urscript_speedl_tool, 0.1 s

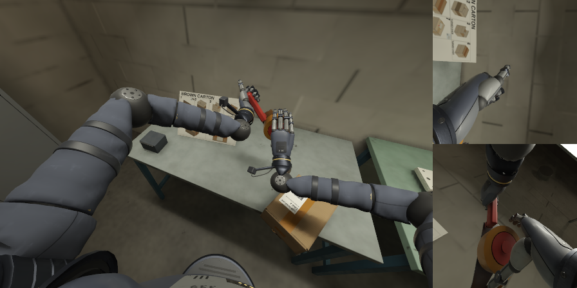R 245 397 458, 29 21 93, -17 -95 27, 96, tips 14 -30 113, 21 123 113, 4 124 114, -12 124 110, -29 117 92. L 168 257 553, 69 -52 51, 31 -43 -85, 0, tips 65 -95 80, 22 -49 76, 5 -44 73, -12 -44 72, -29 -49 76. Base. Head 9 47. Camera 1514, 0 73 68, 100 0 0

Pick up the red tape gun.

speedl(in_tool([0.000, 0.000, -0.012, 0.00, 0.00, 0.00]), a=5) # right
rq_move(0) # right
set_thumb([0.000, 0.000, 0.000]) # right
set_index([0.000, 0.000, 0.000]) # right
set_middle([0.000, 0.000, 0.000]) # right
set_ring([0.000, 0.000, 0.000]) # right
set_little([0.000, 0.000, 0.000]) # right
speedl(in_tool([0.000, 0.000, 0.000, 0.00, 0.00, 0.00]), a=5) # left
rq_move(255) # left
set_thumb([0.000, 0.000, 0.000]) # left
set_index([0.000, 0.000, 0.000]) # left
set_middle([0.000, 0.000, 0.000]) # left
set_ring([0.000, 0.000, 0.000]) # left
set_little([0.000, 0.000, 0.000]) # left
set_base([0.000, 0.000, 0.00])
set_head([0.00, 0.00])
